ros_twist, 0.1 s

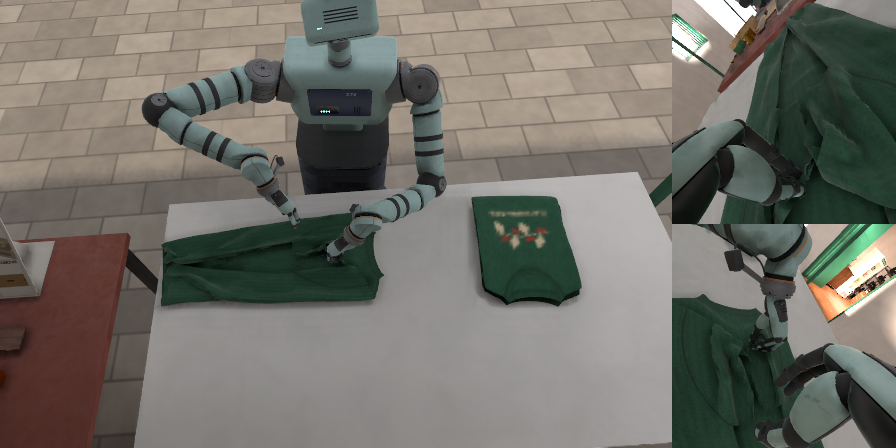R 430 -141 141, 0 0 -100, 72 69 0, 39, tips 13 14 104, 18 65 105, 3 65 105. L 503 -2 28, 1 -2 -100, -52 86 -2, 0, tips 13 -30 106, 18 -41 105, 6 -43 107. Base. Camera 1099 70 1284, -49 -5 -87, -5 100 -4

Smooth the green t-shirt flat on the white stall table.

right_twist: {linear: {x: 0.000, y: 0.000, z: 0.000}, angular: {x: 0.00, y: 0.00, z: 0.00}}
right_gripper: {position: 0.039}
right_thumb: {thumb_x: 0.000, thumb_y: 0.000, thumb_z: 0.000}
right_index: {index_x: 0.000, index_y: 0.000, index_z: 0.000}
right_middle: {middle_x: 0.000, middle_y: 0.000, middle_z: 0.000}
left_twist: {linear: {x: -0.004, y: -0.003, z: 0.061}, angular: {x: 0.07, y: 0.09, z: -0.01}}
left_gripper: {position: 0.000}
left_thumb: {thumb_x: 0.000, thumb_y: 0.000, thumb_z: 0.000}
left_index: {index_x: 0.000, index_y: 0.000, index_z: 0.000}
left_middle: {middle_x: 0.000, middle_y: 0.000, middle_z: 0.000}
cmd_vel: {linear: {x: 0.000, y: 0.000}, angular: {z: 0.00}}
